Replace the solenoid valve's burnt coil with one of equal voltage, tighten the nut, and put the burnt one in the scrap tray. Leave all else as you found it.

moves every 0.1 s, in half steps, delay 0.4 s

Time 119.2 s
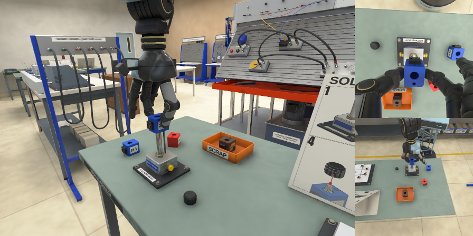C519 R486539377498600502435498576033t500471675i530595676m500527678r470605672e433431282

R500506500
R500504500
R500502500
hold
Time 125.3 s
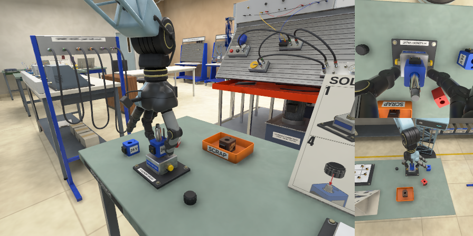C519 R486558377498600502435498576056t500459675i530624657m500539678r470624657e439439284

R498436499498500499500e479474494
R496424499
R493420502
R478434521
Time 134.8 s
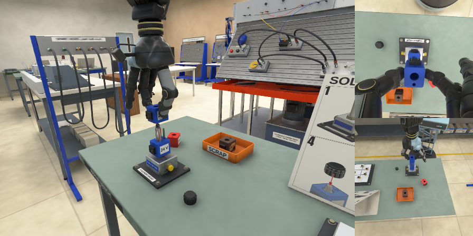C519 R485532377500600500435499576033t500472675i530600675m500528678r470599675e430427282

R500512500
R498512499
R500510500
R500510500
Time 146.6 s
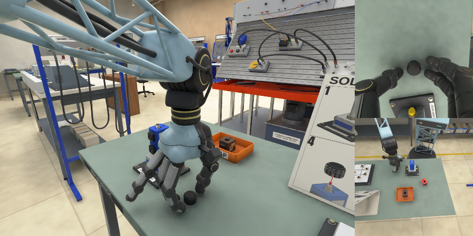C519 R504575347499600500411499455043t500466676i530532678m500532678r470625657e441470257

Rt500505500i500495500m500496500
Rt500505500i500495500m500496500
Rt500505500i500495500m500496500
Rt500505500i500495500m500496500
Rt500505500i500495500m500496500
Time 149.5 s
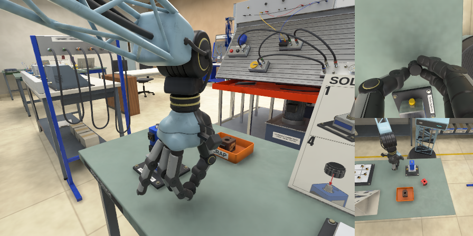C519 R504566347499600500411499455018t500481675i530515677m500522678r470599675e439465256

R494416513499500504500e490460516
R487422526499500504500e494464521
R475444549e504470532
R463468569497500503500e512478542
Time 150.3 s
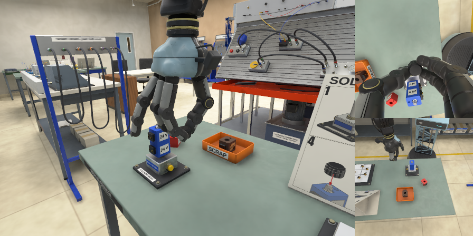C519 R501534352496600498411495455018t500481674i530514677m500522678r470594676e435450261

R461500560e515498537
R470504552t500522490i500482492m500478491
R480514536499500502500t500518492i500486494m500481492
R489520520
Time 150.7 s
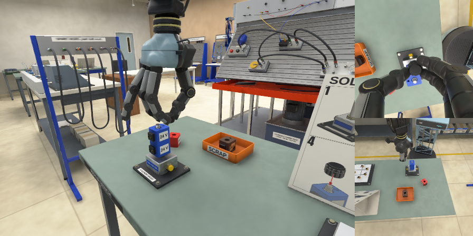C519 R492531368494600497411493455018t500480675i530514677m500522678r470594677e438446271

R496522509
R498514501502500501500
R499506502
R500502500
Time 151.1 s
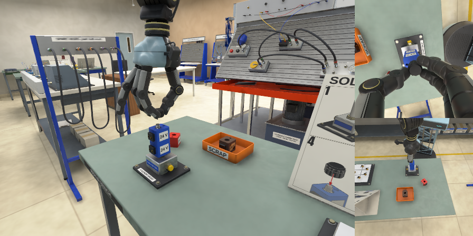C519 R486532379492600496411491456018t500481675i530514677m500522678r470593677e441446278

hold
hold
R499502498501500498500
R499506496
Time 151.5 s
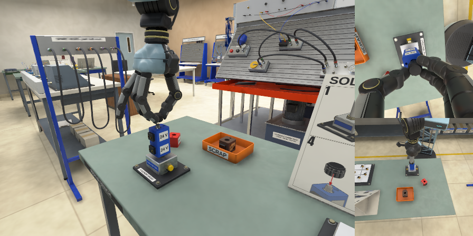C519 R485536380492600496411491456018t500480675i530514677m500522678r470593676e442447279

R499508496501500498500
R501508498
R500506500
R500504500
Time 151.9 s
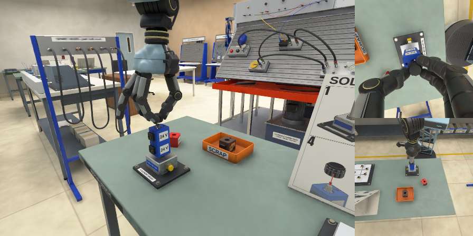C519 R485536380492600497411492455018t500480675i530514677m500522678r470593676e442447279

R500504500
R500504500
R500504500
R500506500t500522491i500483493m500478492r500501500
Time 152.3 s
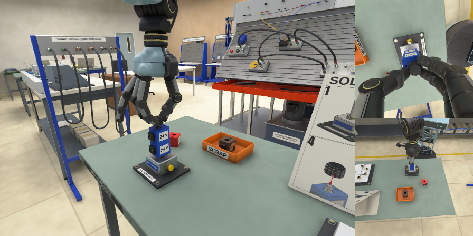C519 R485538379493600497411492455018t500480675i530514677m500522678r470593676e442448278

R500506500t500521491i500484493m500479492
R501504498t500520492
hold
R501502498
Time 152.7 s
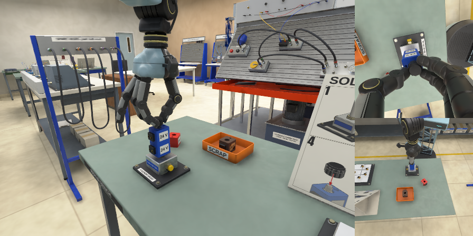C519 R485538379493600497411492455018t500480675i530514677m500522677r470593676e442448278

Rt500523489i500483492m500477490
Rt500526488i500480491m500475489
Rt500527487i500479490m500473488
R501502498500508500500
R502502499500516500500e500502500
R502502499500526500500
R504502499500534500500
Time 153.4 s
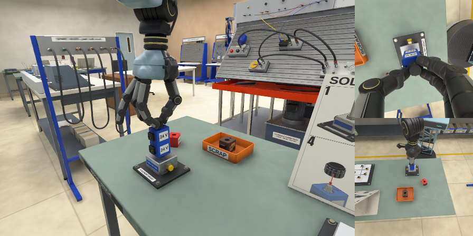C519 R485539379493600497411492455018t500480675i530514677m500522677r470595676e442448278

R505502497500538500500
R504502499500538500500e496490501
R505502497500540500500
R503502497500540500500
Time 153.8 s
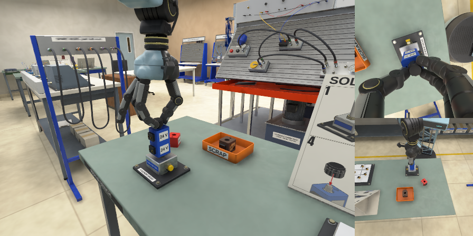C519 R485539379493600498406492468018t500481675i530513677m500522677r470595676e442448278

R503502497500538500500
R503502497500538500500e494490500
R503502497500538500500
R503502497500540500500
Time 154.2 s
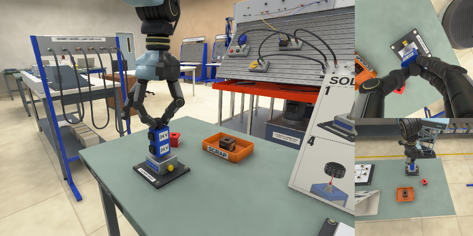C519 R486539379492600500401492492018t500481675i530513677m500522677r470595676e440445279

R503502497500540500500
R503502497500538500500
R501502496500538500500e492486498
R501502496500538500500
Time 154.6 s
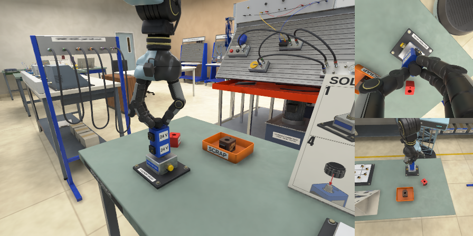C519 R487539379493600502403492523018t500481675i530513677m500522677r470595676e439442279

R501502496500538500500
R501502496500538500500
R501502496500538500500i500481491
R501502496500538500500
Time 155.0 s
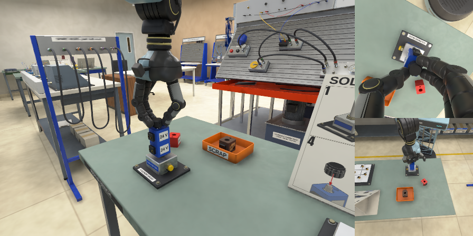C519 R487539379493600504413492549018t500481675i530513677m500522677r470595676e437438280

R501502496500538500500e489484503
R501502496500538500500
R501502496500538500500
R501502498500538500500
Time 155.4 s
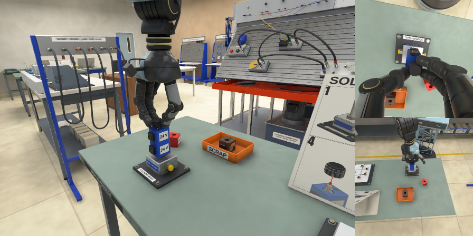C519 R488539378495600506430492571018t500481675i530513677m500522677r470595676e435434281

R499502498500538500500e488482505
R499502498500538500500
R499502496500538500500
R499502496500538500500
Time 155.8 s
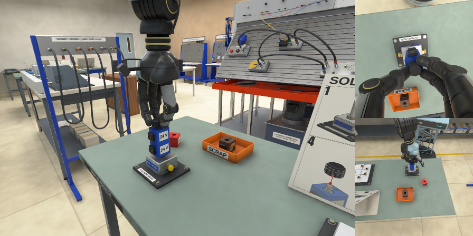C519 R488539377497600507452492587018t500481675i530513677m500522677r470595676e432430282

R499502496500538500500
R499502498500538500500
R499502498500530500500e490486508
R498502499500522500500
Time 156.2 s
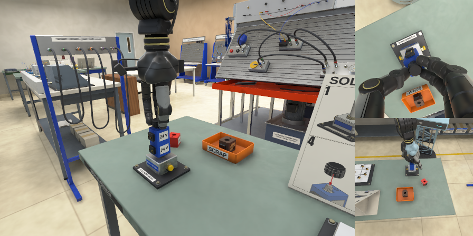C519 R488539377498600508478492597018t500481675i530513677m500522677r470595676e429426284

R499502498500512500500
R500502500
hold
hold
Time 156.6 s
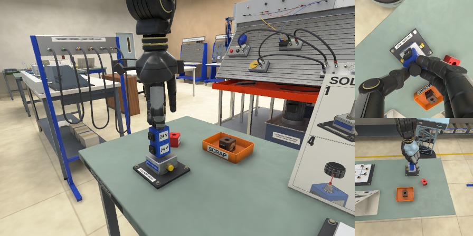C519 R488540376500600508502492600018t500481675i530513677m500522677r470595676e427421287

R498502499500514500500
R497502497500530500500
R497502497500550500500e482474520
R495502495500564500500
R495502495500570500500
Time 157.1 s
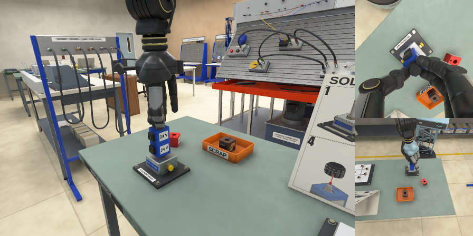C519 R488540376500600508506492600018t500481675i530513677m500522677r470595676e426421287

R495500497498570499500e473464538
R495500497498572499500
R495500497500572500500
R495500497500572500500
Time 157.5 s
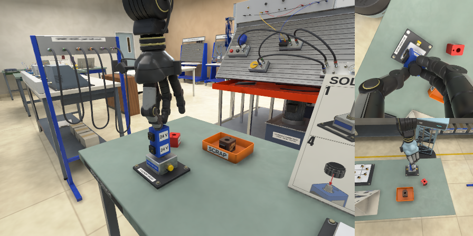C519 R487540375502600508532492594018t500481675i530513677m500522677r470595676e422415291

R494502498500570500500e479476540
R494502500498570499500
R494500500498570499500i500481492m500472488
R494500500500572500500e483484539
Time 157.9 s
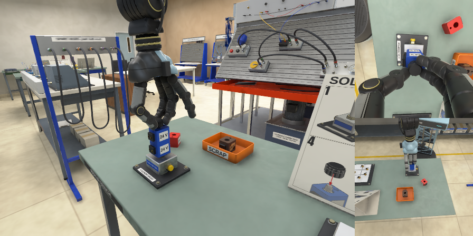C519 R486540375506600505579492560018t500481675i530513677m500522677r470595676e417408300

R495500503500572500500
R495500503500572500500
R495500505498570499500
R495500505500570500500e491494535
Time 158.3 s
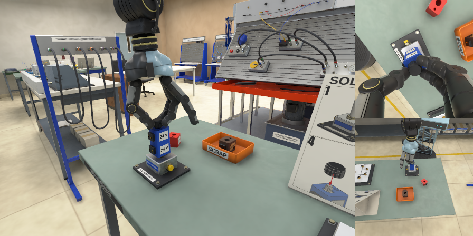C519 R485540375508600501599492513018t500481675i530513677m500522677r470595676e412403309

R496500507500570500500
R496500507500572500500
R498500508498572499500
R498500508500570500500e499500529
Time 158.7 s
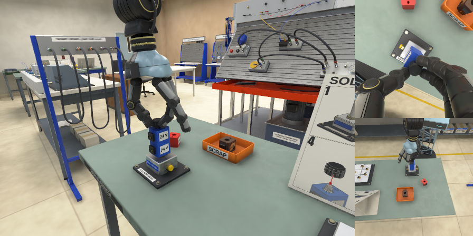C519 R484540375507600497592492462018t500481675i530513677m500521677r470595676e409400317

R498500506500570500500e500502523
R500500506500570500500
R500500506500568500500
R500500506500558500500
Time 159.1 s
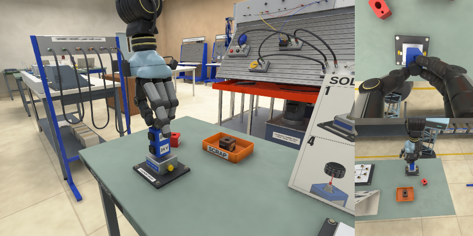C519 R483540376505600494560492421018t500481675i530513677m500522677r470595676e407399325

R501500504500542500500
R501500502500522500500
hold
Rt500524489i500483493m500473488r500499500
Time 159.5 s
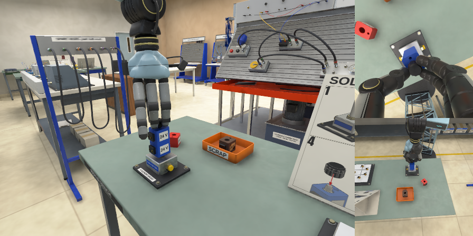C519 R483540378501600492514492401018t500481675i530513677m500522677r470595676e407400330

Rt500519492i500488495m500477490r500498501
Rt500513496i500492497m500484494r500499500
Rt500505498i500497499m500494498r500501500
Rt500500499i500499500m500500501
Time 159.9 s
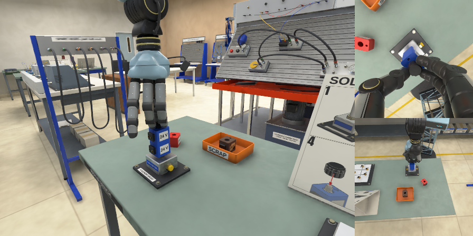C519 R483540378499600492494492400018t500481675i530513677m500522677r470594676e407400332

Ri500500499m500501500
Rt500500499
Rt500500499i500500499m500500499
Rt500498500i500502500m500502499
Rt500493501i500510501m500507500r500510495
Rt500487501i500518501m500512500r500517491
